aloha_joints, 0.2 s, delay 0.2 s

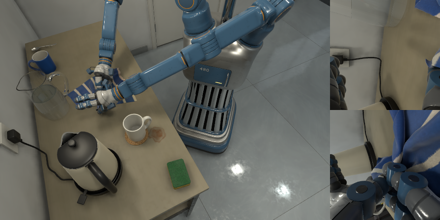R joints 94 64 57 105 72 14 24, 485 -455 855, 90 22 -37, -40 10 -91, 0, tips 0 0 113, 17 6 118, -19 6 118. L joints -31 107 34 23 -6 1 -36, 602 -424 887, 54 -77 -34, -39 13 -91, 115, tips 0 71 116, 16 -71 117, -15 -71 117. Torso joints 167. Camera 951 52 1584, -51 -22 -83, -33 94 -4
[-0.549, 1.861, 0.602, 0.405, -0.102, 0.014, -0.632, 1.00, 0.000, 0.071, 0.116, 0.016, -0.071, 0.117, -0.015, -0.071, 0.117, 1.649, 1.115, 0.987, 1.828, 1.262, 0.244, 0.417, 0.00, 0.000, 0.000, 0.113, 0.017, 0.006, 0.118, -0.019, 0.006, 0.118, 0.167]

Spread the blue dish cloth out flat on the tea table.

[-0.553, 1.875, 0.619, 0.382, -0.110, 0.022, -0.641, 1.00, 0.000, 0.072, 0.116, 0.016, -0.071, 0.117, -0.015, -0.071, 0.117, 1.619, 1.056, 0.970, 1.837, 1.211, 0.164, 0.344, 0.00, 0.000, 0.006, 0.109, 0.016, 0.000, 0.115, -0.015, 0.000, 0.115, 0.167]
